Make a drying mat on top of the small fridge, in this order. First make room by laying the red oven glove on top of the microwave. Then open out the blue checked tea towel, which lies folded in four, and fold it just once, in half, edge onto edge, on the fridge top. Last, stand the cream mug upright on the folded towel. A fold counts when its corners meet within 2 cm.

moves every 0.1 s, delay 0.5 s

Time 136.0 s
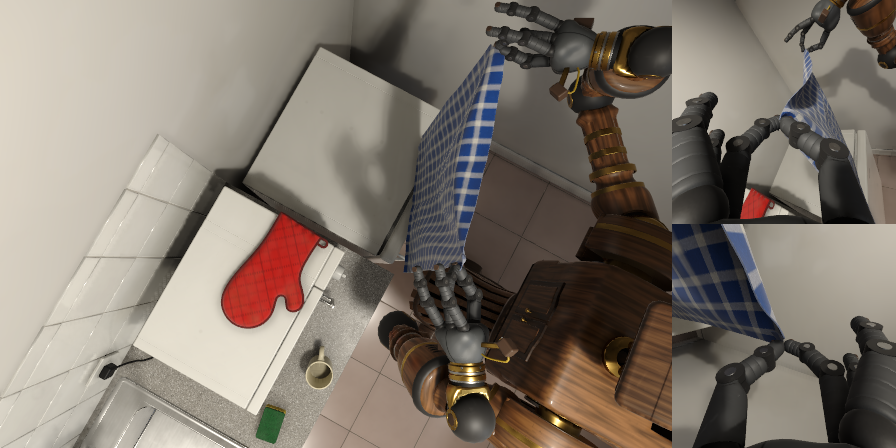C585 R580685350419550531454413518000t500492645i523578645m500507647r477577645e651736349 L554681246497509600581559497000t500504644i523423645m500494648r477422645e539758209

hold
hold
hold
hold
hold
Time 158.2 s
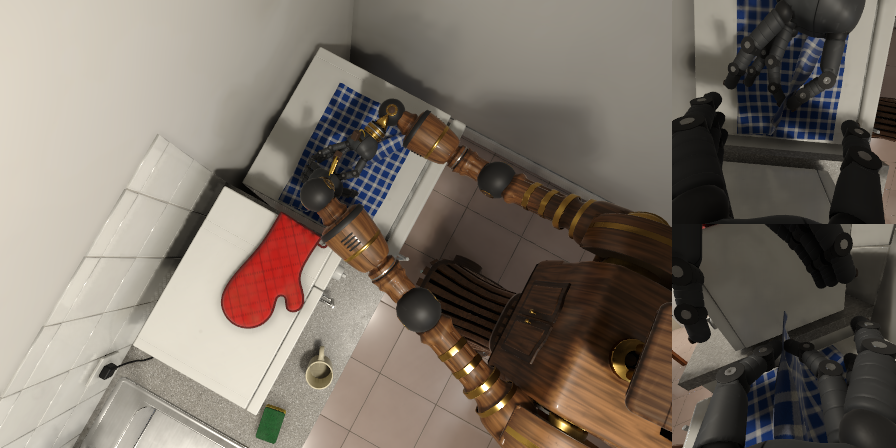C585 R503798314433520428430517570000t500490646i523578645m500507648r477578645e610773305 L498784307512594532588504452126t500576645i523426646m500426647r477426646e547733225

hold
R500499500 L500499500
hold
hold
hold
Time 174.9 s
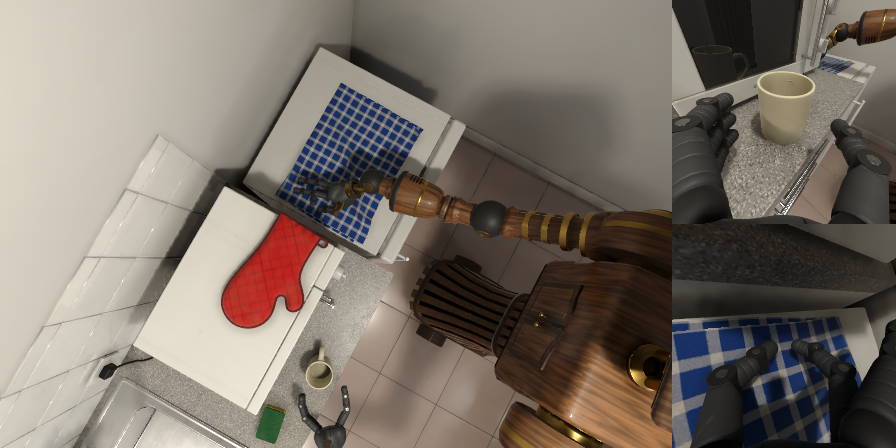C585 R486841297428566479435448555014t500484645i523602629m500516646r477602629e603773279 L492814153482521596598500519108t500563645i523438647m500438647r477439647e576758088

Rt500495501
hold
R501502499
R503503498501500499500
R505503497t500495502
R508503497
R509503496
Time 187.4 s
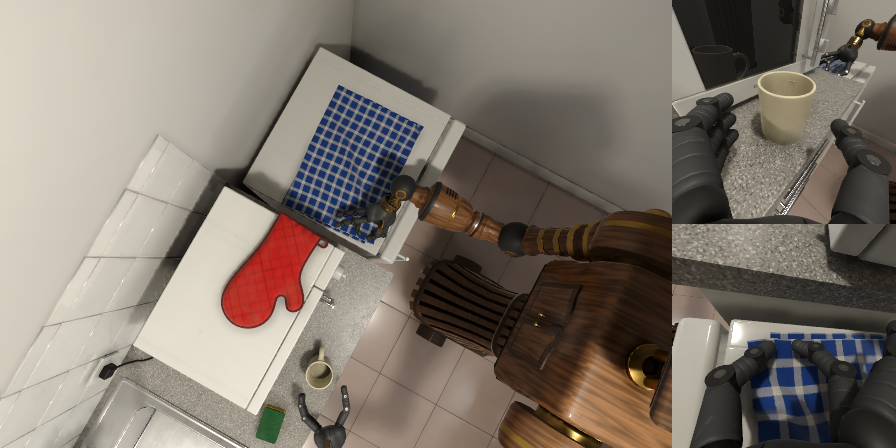C585 R526839273457573447411476539017t500481645i523602629m500516647r477603629e627790266 L492814153482521596598500519108t500563645i523438647m500438647r477439647e576758088

hold
R505502499501500500500t500499500
R509505497
R509507496501499499500
R508508497
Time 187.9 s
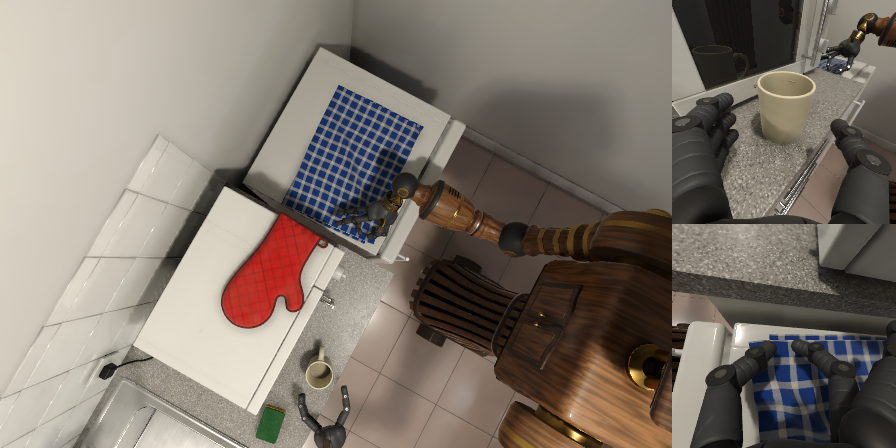C585 R526835274457573447411476539016t500482645i523602629m500516647r477603629e627790266 L492814153482521596598500519108t500563645i523438647m500438647r477439647e576758088

R506510497
R504510498
R502505499
hold
hold
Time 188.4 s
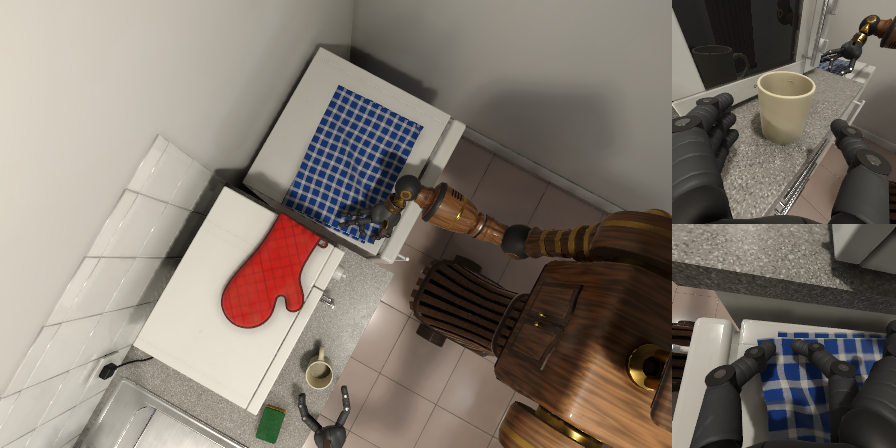C585 R529837273458574448411476538017t500482645i523602629m500516647r477603629e630791264 L492814153482521596598500519108t500563645i523438647m500438647r477439647e576758088

R500501500
R500502500
R500503500
R500503500
R500503500
R500503500
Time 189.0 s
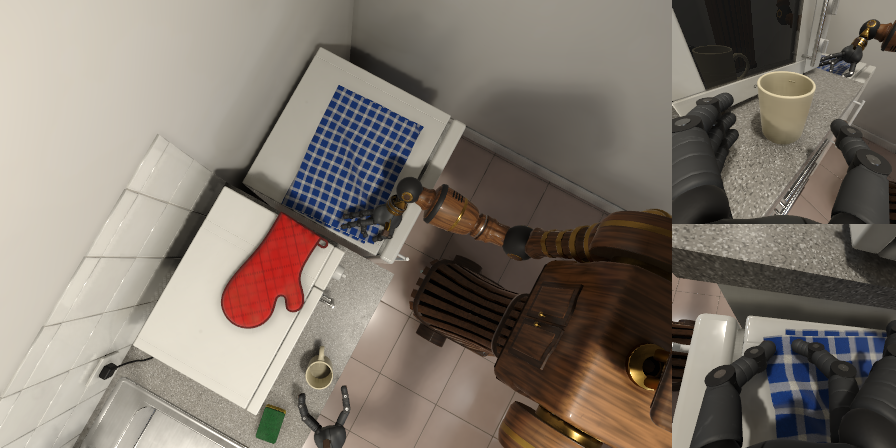C585 R530840272458574448411476538017t500481645i523602629m500516647r477603629e631792264 L492814153482521596598500519108t500563645i523438647m500438647r477439647e576758088

R501504500
R500499500
hold
hold
R500500500
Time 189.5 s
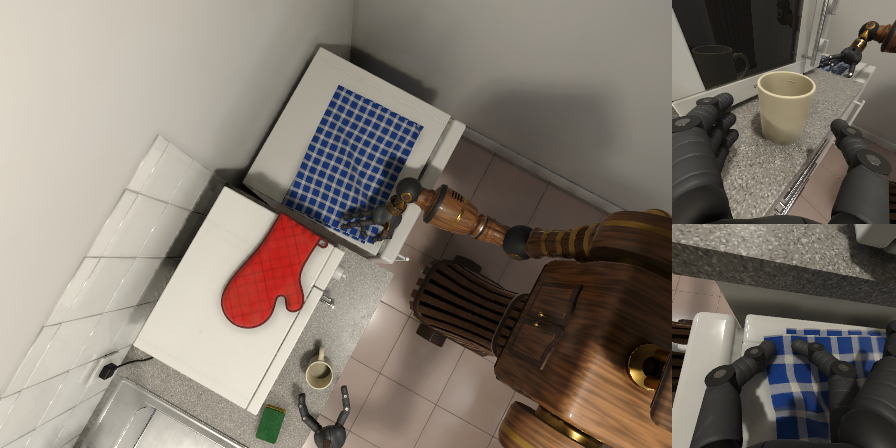C585 R530842272458574448411477538016t500482645i523602629m500516647r477603629e631792264 L492814153482521596598500519108t500563645i523438647m500438647r477439647e576758088

hold
hold
hold
R498501501
R496502501
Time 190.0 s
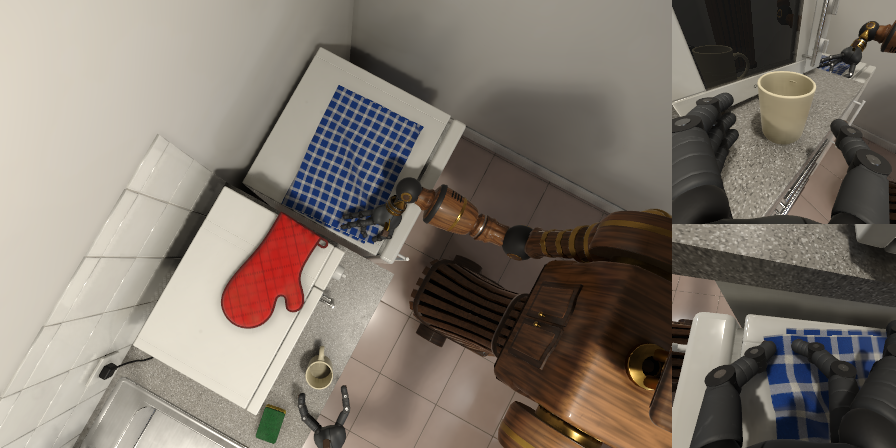C585 R530842272458574448411477538016t500482645i523602629m500516647r477603629e631792264 L492814154482521596598500519108t500563645i523438647m500438647r477439647e576758088

R494503502
R493502502
R492502502
R493502501
hold
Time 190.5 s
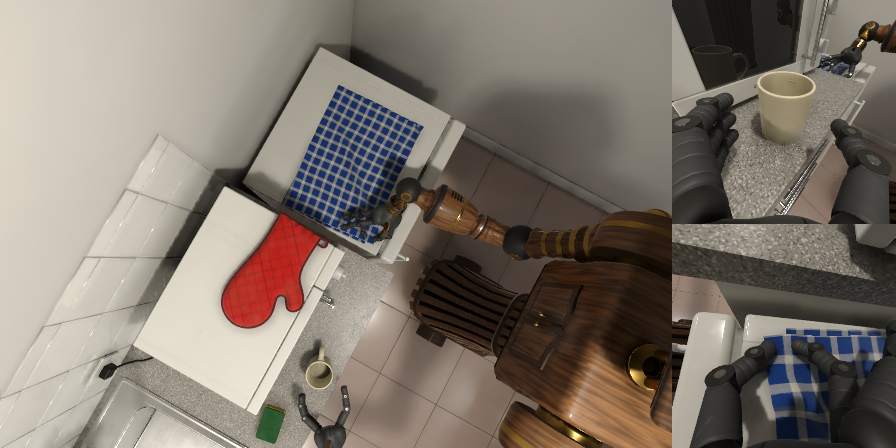C585 R530842272458574448411477538016t500482645i523602629m500516647r477603629e631792264 L492814153482521596598500519108t500563645i523438647m500438647r477439647e576758088

hold
hold
R501502499t500504500m500495500
R502503499
R502503499t500504500
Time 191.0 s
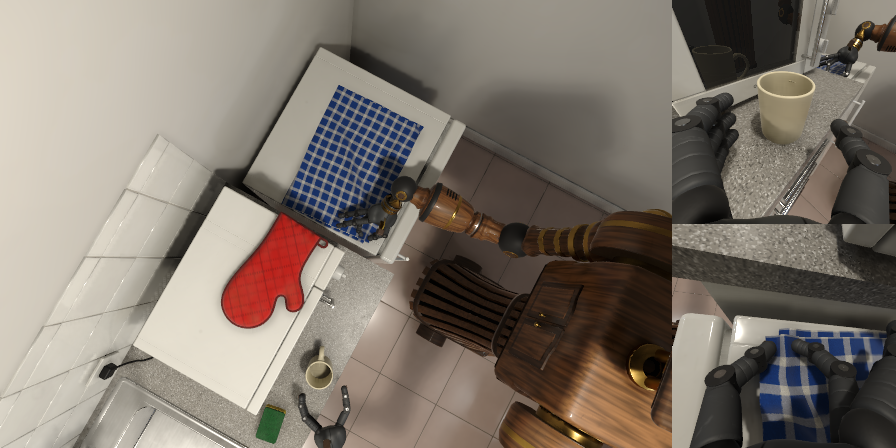C585 R526842273458574447411477538016t500482645i523602629m500516647r477603629e627790266 L492814153482521596598500519108t500563645i523438647m500438647r477439647e576758088

R502503499t500504501m500495500
Rm500495500
Rt500503501m500495500
R500502500t500504501m500494500
Rt500504500m500494499
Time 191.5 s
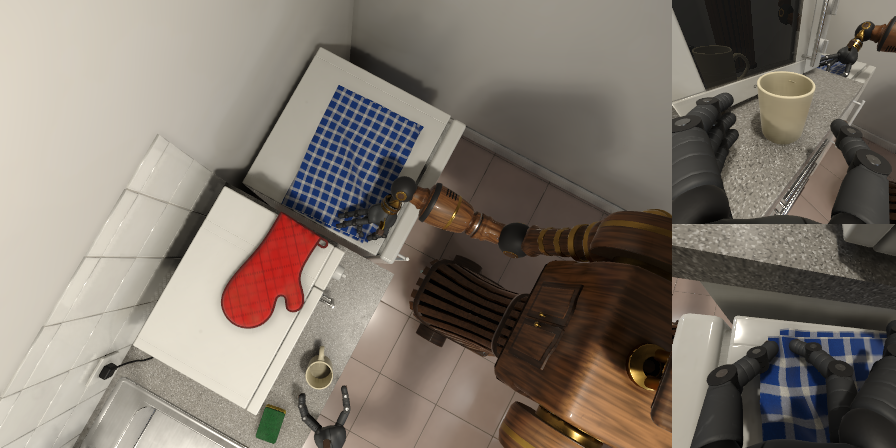C585 R527842273458574448411477538010t500485644i523602629m500513647r477603629e628790265 L492814153482521596598500519108t500563645i523438647m500438647r477439647e576758088

Rt500505500m500493499
Rt500501499m500496498
Rt500513494i500499501m500478489r500498502
R500503499t500525486i500497503m500462475r500495504
Rt500532479i500495504m500453462r500492507
Rt500532479i500494505
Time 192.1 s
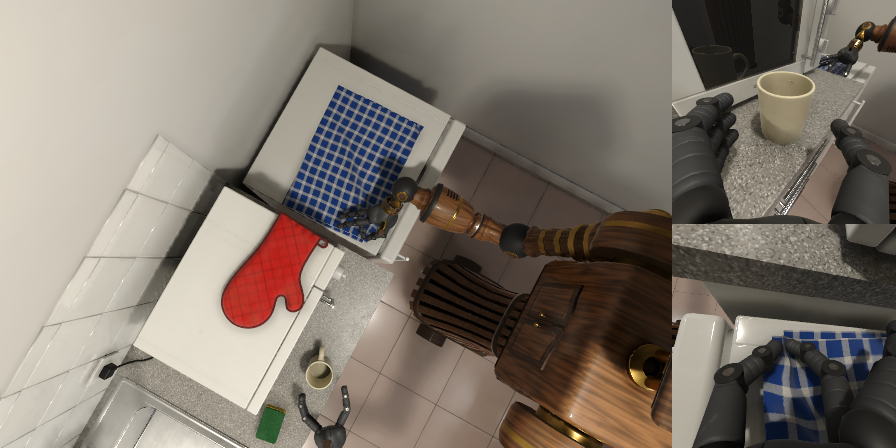C585 R527842272458574448411477538000t500490646i523602629m500508648r477603629e628791265 L492814153482521596598500519108t500563645i523438647m500438647r477439647e576758088

R500502500i500494505r500494505
R500499500i500494505r500493505
R499496501i500493505
R497493500t500530481i500493504m500455466r500496503
R497491500t500525486i500493504m500462474r500495503
Rt500519490i500493504m500469482r500494504
Rt500516492i500493504m500474486r500497502
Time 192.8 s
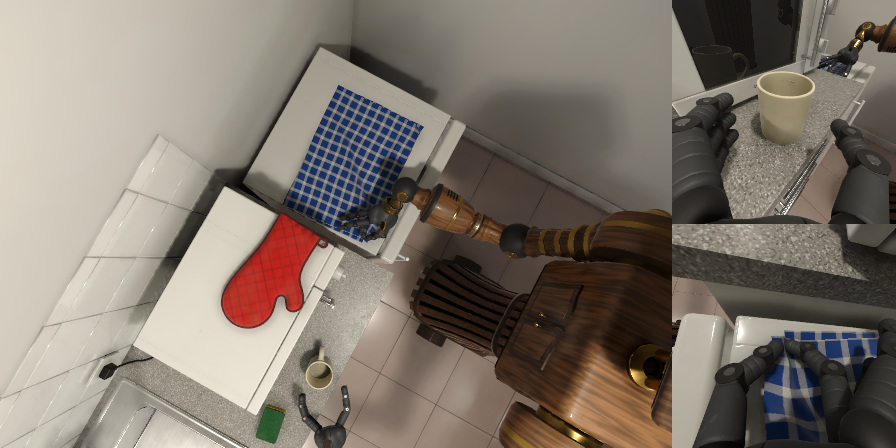C585 R527842272458574448411476538000t500491645i523597634m500508647r477595635e628791265 L492814153482521596598500519108t500563645i523438647m500438647r477439647e576758088

Ri500493504r500498501
Ri500493503r500502499
Ri500494503
hold
R499500501
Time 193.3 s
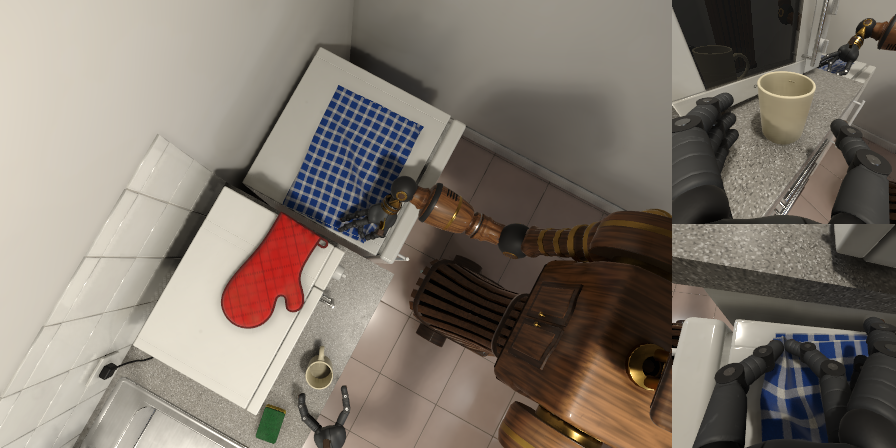C585 R526839272458574448411476538000t500491645i523587640m500508647r477587641e628790265 L492814153482521596598500519108t500563645i523438647m500438647r477439647e576758088

R497501501
R495502501
R494503501r500502499
R493502502
R492500502i500501500
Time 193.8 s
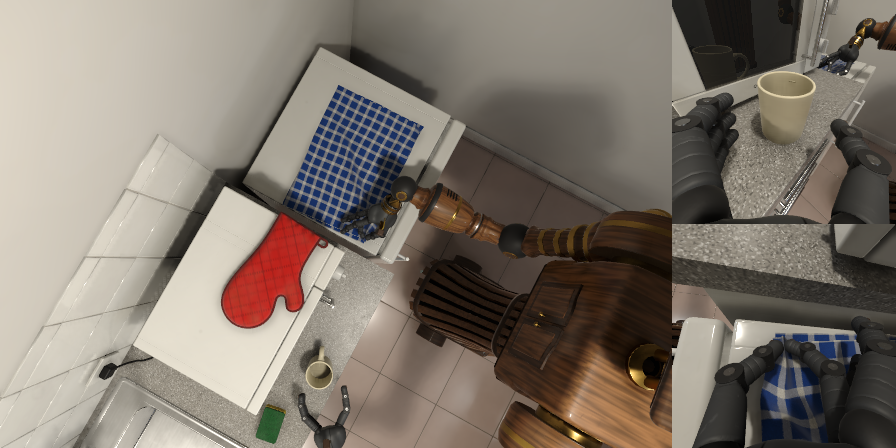C585 R526840272458574448411476538000t500491645i523578645m500508648r477586642e628790265 L492814153482521596598500519108t500563645i523438647m500438647r477439647e576758088

R492499502
R492500502
R493500502
hold
hold
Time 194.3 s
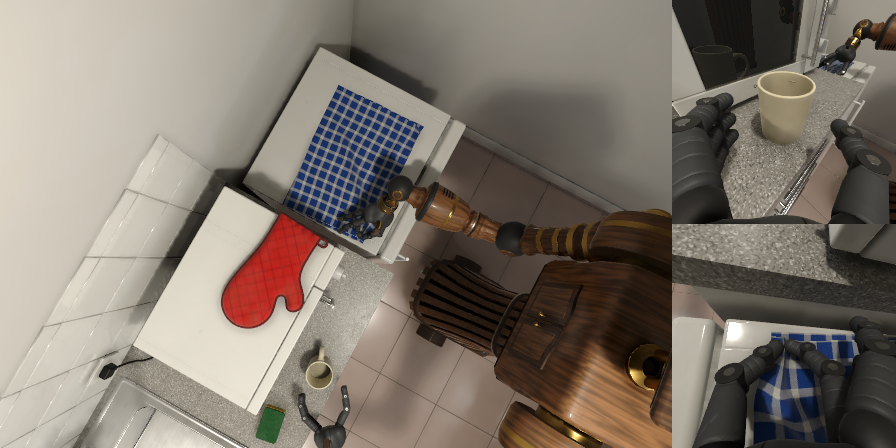C585 R523841273458574448411477538000t500490645i523577645m500508648r477588641e625789267 L492814153482521596598500519108t500563645i523438647m500438647r477439647e576758088

hold
hold
R501497499
R501495499
R503495499
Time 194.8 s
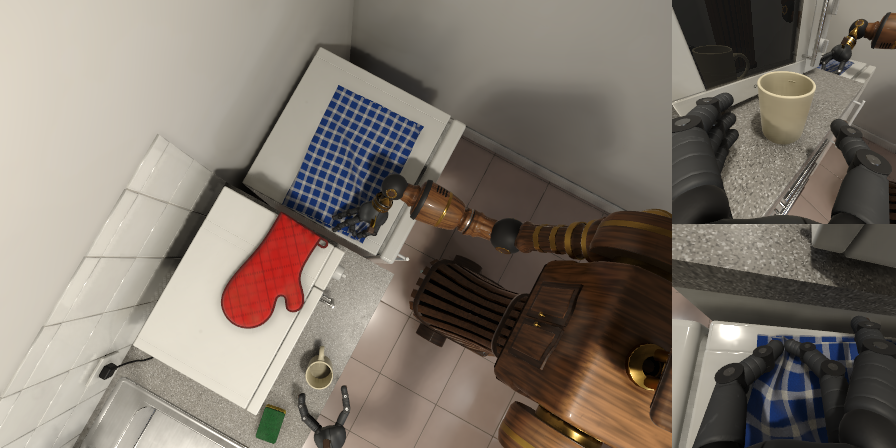C585 R520841274458574448411477538000t500490645i523578645m500508648r477589640e621787268 L492814153482521596598500519108t500563645i523438647m500438647r477439647e576758088

R505496498
R507498496
R507500496
R504503498
R500505500
hold
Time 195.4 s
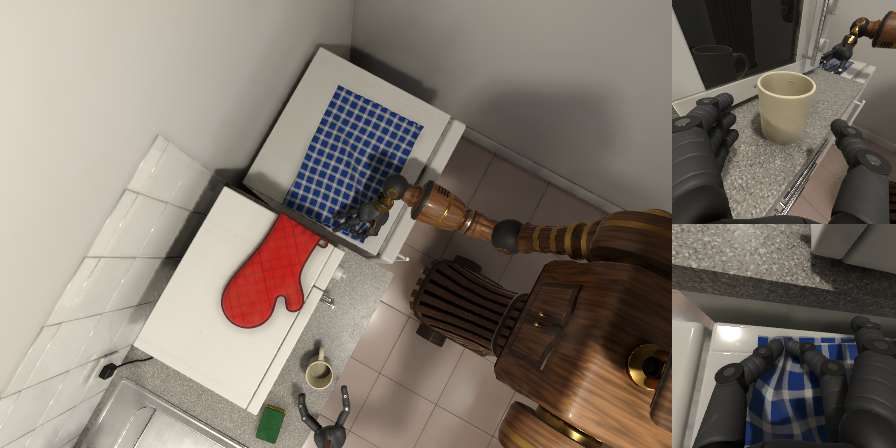C585 R521839274458574448411476538000t500490645i523578645m500508648r477589640e623788267 L492814153482521596598500519108t500563645i523438647m500438647r477439647e576758088

hold
hold
hold
hold
R500501500
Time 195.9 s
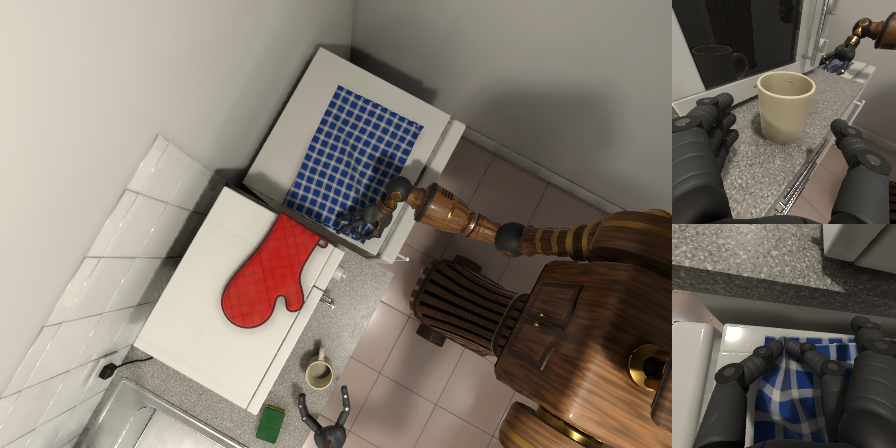C585 R523840273458574448411476538000t500491645i523578645m500508647r477589640e624789266 L492814153482521596598500519108t500563645i523438647m500438647r477439647e576758088

R500503500
R500503501
R499503501
R499503500
R500503500
R500503500
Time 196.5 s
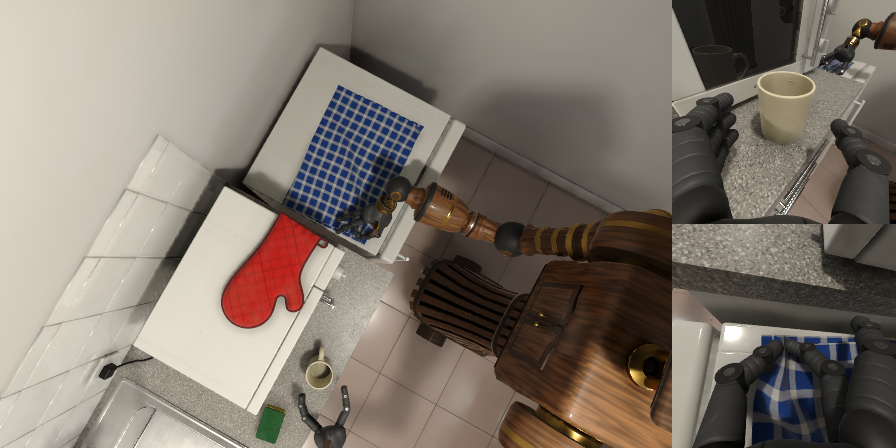C585 R523840273458574448411477538000t500490645i523578645m500508647r477589640e624789266 L492814153482521596598500519108t500563645i523438647m500438647r477439647e576758088

R500504500t500520490m500469482
Rt500523488m500465478
R500500500t500525485m500461473
hold
hold
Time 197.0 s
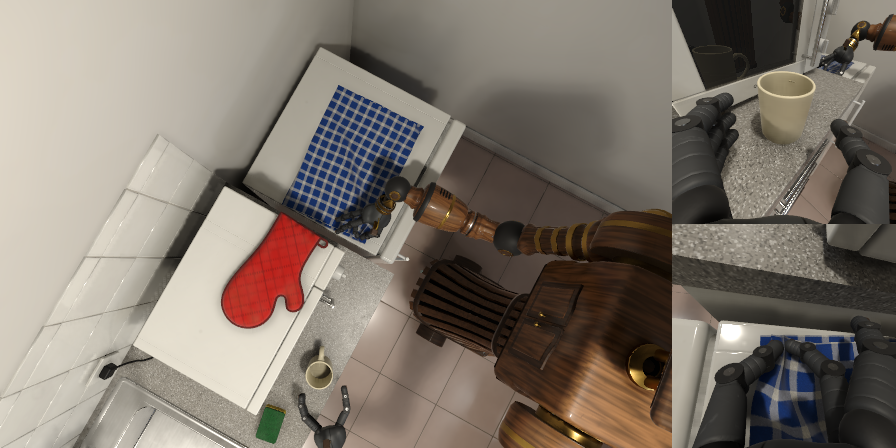C585 R522842273458574448411476538000t500491645i523578645m500508647r477589640e624788267 L492814153482521596598500519108t500563645i523438647m500438647r477439647e576758088

Rm500461474
hold
hold
R501501500t500522487i500502499m500465477r500501499
Rt500509494i500512494m500482489r500506495
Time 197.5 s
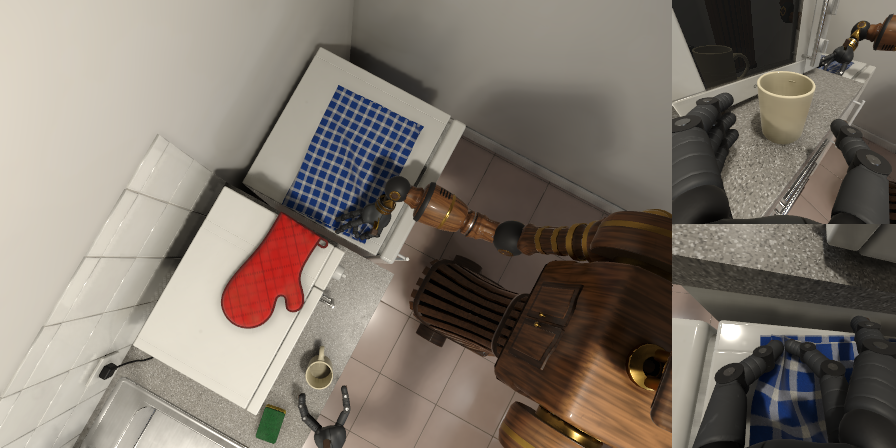C585 R522842273458574448411477538000t500491645i523578645m500508647r477589640e623788267 L492814153482521596598500519108t500563645i523438647m500438647r477439647e576758088

R500502500t500494499i500516491m500504498r500510492
Rt500488500i500521486m500512499
R499501501t500486501m500515500r500510492
R498500502t500485502i500510492m500512501
R498500501t500486502m500505501
R498501501t500488502
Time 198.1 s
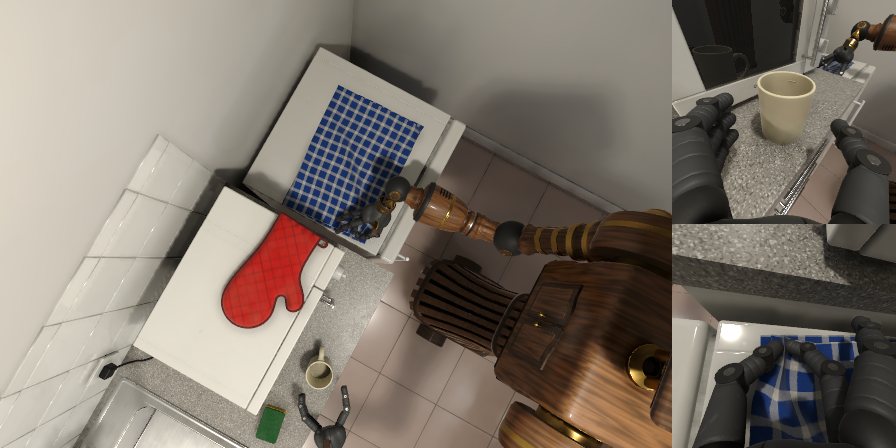C585 R522842273458574448411476538000t500490645i523581644m500508647r477589640e624788267 L492814153482521596598500519108t500563645i523438647m500438647r477439647e576758088

R498502501t500490502m500499500
R499502501t500499501m500496499
R499502501t500506499i500498502m500491497r500496503
R499502501t500511498i500495504m500486495r500494505
R498502501t500511497i500492506m500486495r500494505
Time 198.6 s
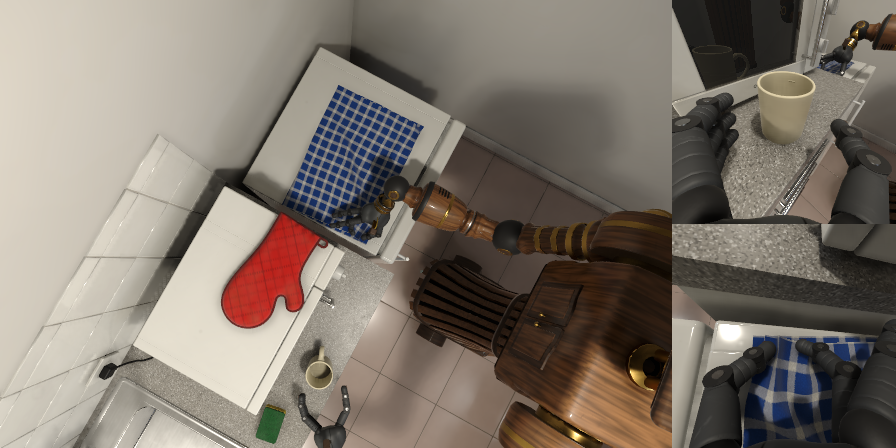C585 R521842273458574448411476538024t500479644i523602630m500521647r477602630e622788268 L492814153482521596598500519108t500563645i523438647m500438647r477439647e576758088

R498501501501500501500t500507499i500493506m500493498r500494505
Rt500493503i500505496m500511504r500505496
Rt500489504
Rt500487504m500513504
Rt500488502m500506501
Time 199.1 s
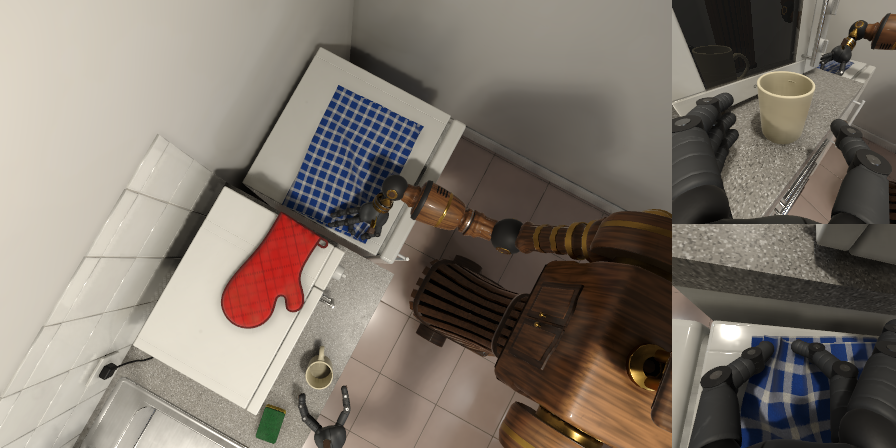C585 R520842274458574447411477538014t500481643i523601631m500513644r477599632e621787268 L492814153482521596598500519108t500563645i523438647m500438647r477439647e576758088

Rt500490502
hold
R501502499t500492501
Rt500487501m500505500
R500502500t500477500m500514500
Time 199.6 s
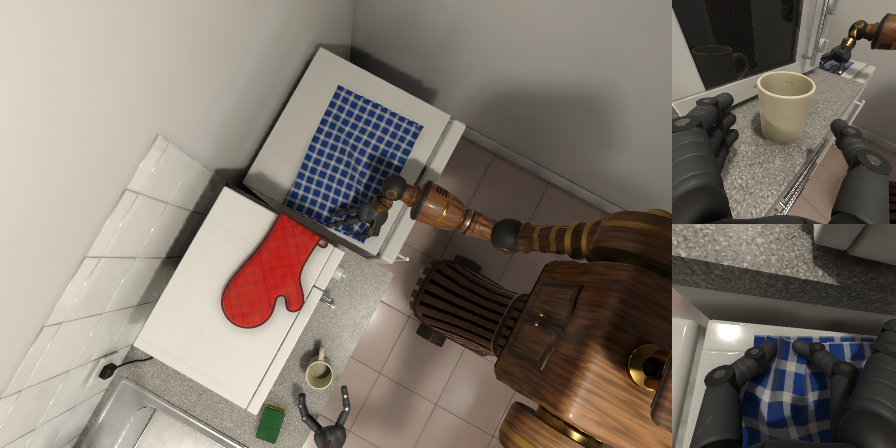C585 R520842274458574448411476538020t500481645i523602630m500519646r477602630e621787268 L492814153482521596598500519108t500563645i523438647m500438647r477439647e576758088

R499502501t500476499
R499502501t500477499
R498503501t500482499
R498503501t500487500
R498503501t500491500
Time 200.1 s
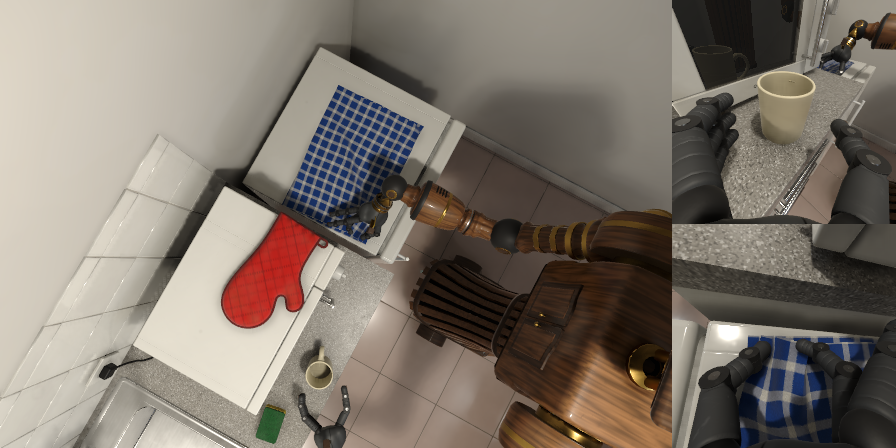C585 R519841274458574448411476538034t500473645i523602630m500524646r477602630e621787268 L492814153482521596598500519108t500563645i523438647m500438647r477439647e576758088

R498503502t500494501
R498503502t500497501
R498503502t500500501
R497503502t500504501
R497503502t500506501
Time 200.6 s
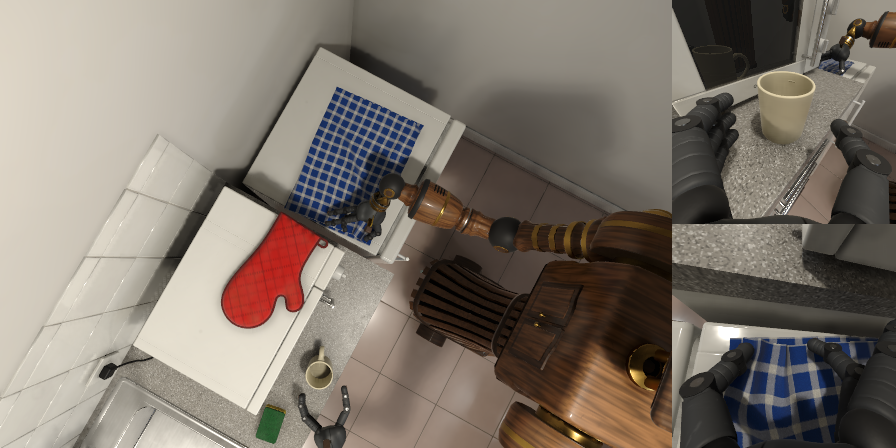C585 R517840275458574448411476538061t500455644i523602630m500534646r477602630e619786269 L492814153482521596598500519108t500563645i523438647m500438647r477439647e576758088

R498502502t500508501
R499502501t500509501
Rt500508501
Rt500507500
Rt500506500
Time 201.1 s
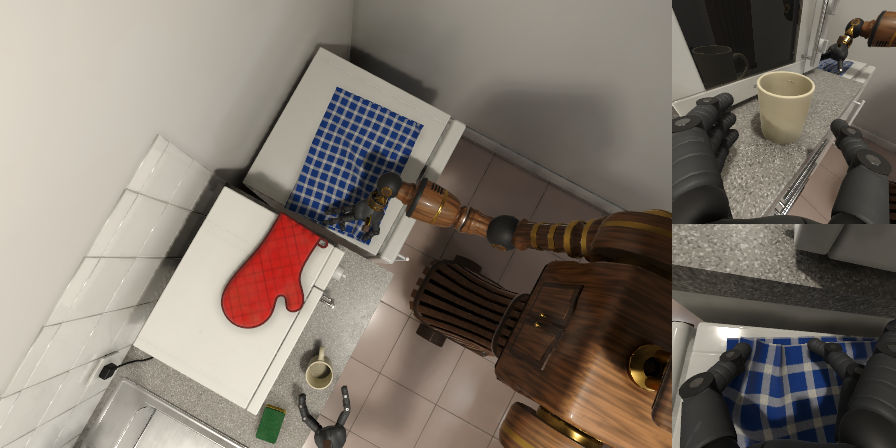C585 R516840276458574448411477538062t500454645i523602630m500534646r477602630e617785270 L492814153482521596598500519108t500563645i523438647m500438647r477439647e576758088

hold
Rt500503500
hold
hold
R500499500t500499500
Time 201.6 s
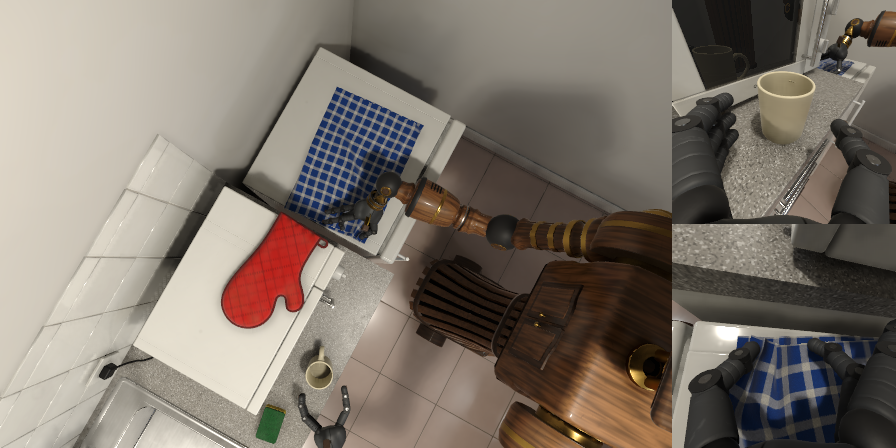C585 R516840276458574448411476538052t500465645i523602630m500534646r477602630e617785271 L492814153482521596598500519108t500563645i523438647m500438647r477439647e576758088

R500498500
R500496500
R501494499t500498499
R502490500
R503487501t500498500
R504482503
R504481504
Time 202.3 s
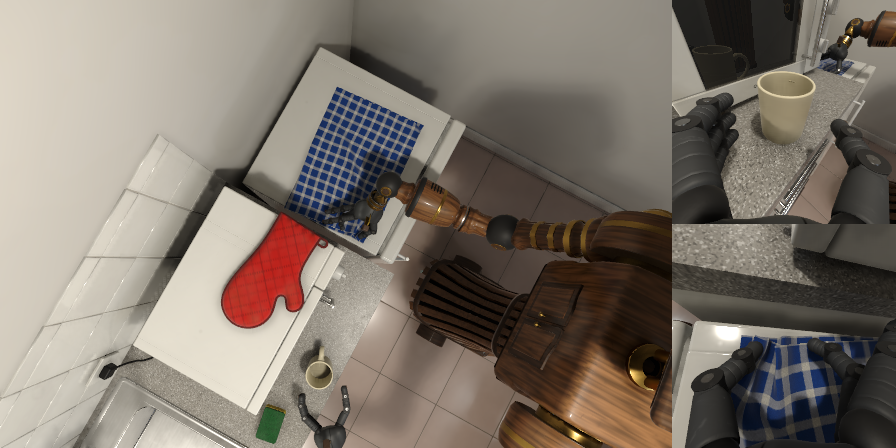C585 R516840276458574448411476538050t500467645i523602630m500534646r477602630e617785271 L492814153482521596598500519108t500563645i523438647m500438647r477439647e576758088

R502487503
hold
R500499500
hold
L500500501
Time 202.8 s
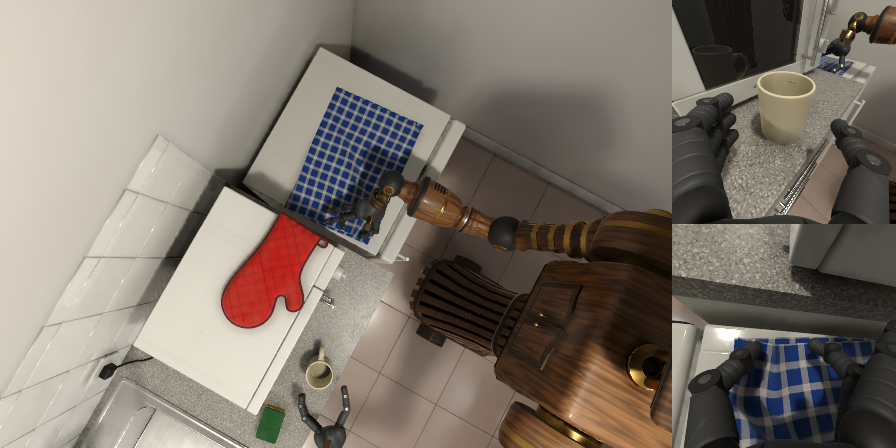C585 R517833277458574448411476538052t500464645i523602630m500534646r477602630e619786270 L492814153482521596598500519108t500563645i523438647m500438647r477439647e576758088

L500505506
L500509512
L499511515
L498510516
L498509516
L498508516
